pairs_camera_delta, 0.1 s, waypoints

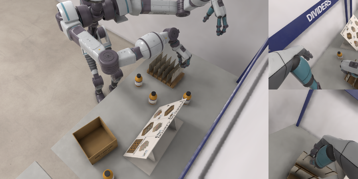R 346 -184 1410, 4 59 80, 78 49 -40, 0, tips 22 49 154, 34 68 154, 9 68 155. L 487 -396 1222, -1 57 82, -46 -73 51, 119, tips 21 13 152, 30 -130 154, 6 -130 154. Base. Camera 1213, 1 -57 -82

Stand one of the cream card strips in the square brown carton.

R: position x=+0 y=-9 z=-13 rotation rx=+0.0 ry=+0.2 rz=+0.6 thumb thumb_x=+4 thumb_y=+14 thumb_z=-5 index index_x=-2 index_y=-6 index_z=-2 middle middle_x=-1 middle_y=-8 middle_z=-4 | L: position x=-1 y=+0 z=+0 | base forward=+0 left=+0 turn_left=+0.0
